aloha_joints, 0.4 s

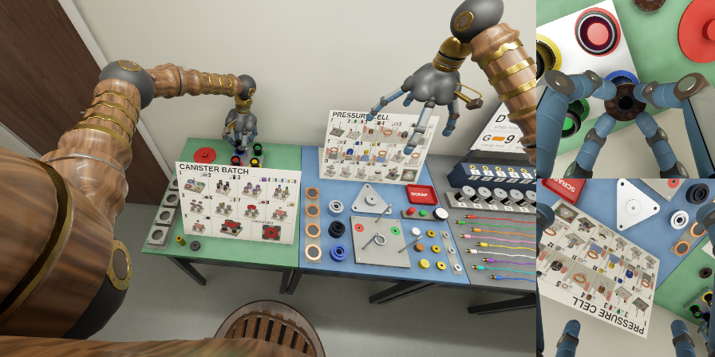R joints 35 73 -63 90 71 -115 -44, 748 -218 1236, 0 0 -100, 0 100 0, 195, tips 0 -110 179, 109 0 179, 0 109 179, -109 0 179. L joints 37 85 -118 65 92 -71 -24, 777 378 939, -9 16 -98, -58 80 18, 38, tips 0 26 177, 30 2 174, 0 -32 178, -30 2 175. Torso joints 488. Base. Camera 101 16 1722, 55 18 -82, 31 -95 0
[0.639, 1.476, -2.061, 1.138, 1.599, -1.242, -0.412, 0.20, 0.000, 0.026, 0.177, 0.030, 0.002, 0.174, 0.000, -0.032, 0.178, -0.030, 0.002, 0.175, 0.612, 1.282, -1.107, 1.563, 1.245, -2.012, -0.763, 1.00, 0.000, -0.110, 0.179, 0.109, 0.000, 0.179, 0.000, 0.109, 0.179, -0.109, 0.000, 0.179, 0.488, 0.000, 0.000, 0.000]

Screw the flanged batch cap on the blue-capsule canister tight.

[0.650, 1.461, -2.105, 1.166, 1.548, -1.184, -0.649, 0.12, 0.000, 0.007, 0.166, 0.003, 0.000, 0.161, 0.000, 0.001, 0.160, -0.001, 0.000, 0.161, 0.604, 1.289, -1.106, 1.551, 1.247, -2.013, -0.764, 1.00, 0.000, -0.110, 0.179, 0.109, 0.000, 0.179, 0.000, 0.109, 0.179, -0.109, 0.000, 0.179, 0.485, 0.000, 0.000, 0.001]
